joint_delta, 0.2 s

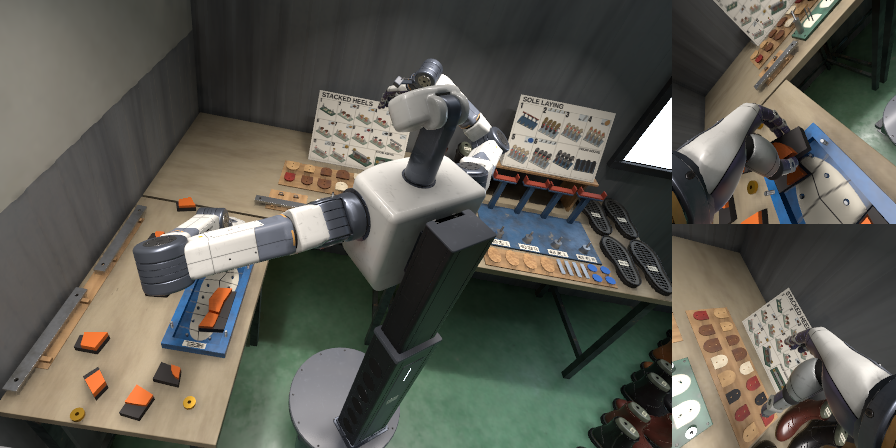R joints 72 62 -43 112 -112 95 -141, 538 -317 377, 0 0 -100, 100 0 0, 96, tips 15 -12 123, 21 106 124, 4 106 125, -13 107 122, -28 104 102. L joints 37 92 -69 126 83 -27 -19, 372 321 91, 1 1 -100, -67 74 1, 38, tips 14 -20 124, 23 -73 125, 7 -74 125, -10 -43 56, -22 -42 51. Torso joints 757. Camera -471 631 1066, 57 -46 -68, -50 -85 16

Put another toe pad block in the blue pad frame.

L488519481532319529733485t502484496i499508498m499509497r500501501l501501501
